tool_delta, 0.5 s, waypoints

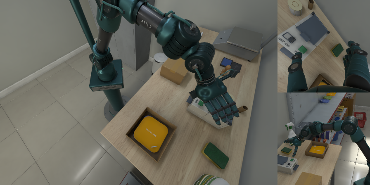R 330 409 189, 54 78 -32, 11 -44 -89, 126, tips 0 -76 145, 35 74 147, 12 74 147, -12 74 147, -35 74 147. Camera 1484, 0 85 53, 100 0 0

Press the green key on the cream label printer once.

R498498543499500499500t500500500i500500500m500500500r500500500l500500500
